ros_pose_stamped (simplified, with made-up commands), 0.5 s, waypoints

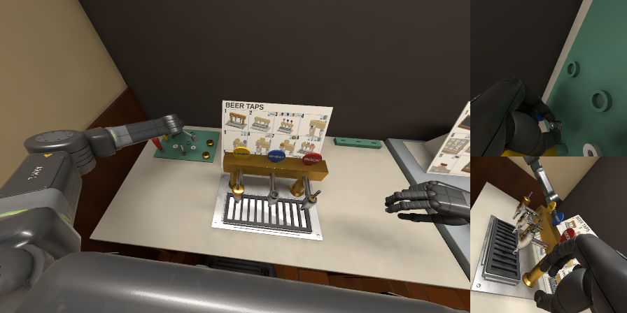R 252 -387 222, 14 38 -91, 31 86 40, 26, tips 15 26 124, 24 67 126, 7 68 126, -10 40 66, -21 39 60. L 615 388 46, 5 53 -85, -100 9 0, 3, tips 15 -33 124, 16 -59 126, 6 -43 70, -10 -41 62, -21 -40 56. Base. Head 7 52. Camera 76 8 624, 60 7 -80, 12 -99 0
right_pose: {position: {x: 0.2519, y: -0.3865, z: 0.2217}, orientation: {x: 0.171, y: 0.963, z: 0.204, w: 0.035}}
right_gripper: {position: 0.0263}
right_thumb: {thumb_x: 0.0151, thumb_y: 0.0261, thumb_z: 0.1242}
right_index: {index_x: 0.0237, index_y: 0.0670, index_z: 0.1256}
right_middle: {middle_x: 0.0066, middle_y: 0.0677, middle_z: 0.1256}
right_ring: {ring_x: -0.0103, ring_y: 0.0402, ring_z: 0.0657}
right_little: {little_x: -0.0211, little_y: 0.0390, little_z: 0.0596}
left_pose: {position: {x: 0.6147, y: 0.3878, z: 0.0455}, orientation: {x: -0.648, y: 0.709, z: 0.185, w: 0.205}}
left_gripper: {position: 0.0031}
left_thumb: {thumb_x: 0.0148, thumb_y: -0.0332, thumb_z: 0.1244}
left_index: {index_x: 0.0156, index_y: -0.0591, index_z: 0.1258}
left_middle: {middle_x: 0.0062, middle_y: -0.0435, middle_z: 0.0698}
left_ring: {ring_x: -0.0100, ring_y: -0.0410, ring_z: 0.0617}
left_little: {little_x: -0.0214, little_y: -0.0402, little_z: 0.0560}
base: {forward: 0.0000, left: 0.0000, turn_left: 0.000}
head: {pan: 0.119, tilt: 0.902}

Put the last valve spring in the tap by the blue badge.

right_gripper: {position: 0.0264}
right_thumb: {thumb_x: 0.0150, thumb_y: 0.0253, thumb_z: 0.1242}
right_index: {index_x: 0.0237, index_y: 0.0664, index_z: 0.1256}
right_middle: {middle_x: 0.0066, middle_y: 0.0678, middle_z: 0.1256}
right_ring: {ring_x: -0.0103, ring_y: 0.0401, ring_z: 0.0656}
right_little: {little_x: -0.0209, little_y: 0.0389, little_z: 0.0596}
left_pose: {position: {x: 0.5435, y: 0.2816, z: 0.1908}, orientation: {x: -0.467, y: 0.843, z: 0.122, w: 0.237}}
left_gripper: {position: 0.0005}
left_thumb: {thumb_x: 0.0168, thumb_y: -0.0372, thumb_z: 0.1234}
left_index: {index_x: 0.0159, index_y: -0.0553, index_z: 0.1247}
left_middle: {middle_x: 0.0061, middle_y: -0.0432, middle_z: 0.0703}
left_ring: {ring_x: -0.0101, ring_y: -0.0412, ring_z: 0.0617}
left_little: {little_x: -0.0212, little_y: -0.0402, little_z: 0.0559}
head: {pan: 0.116, tilt: 0.902}
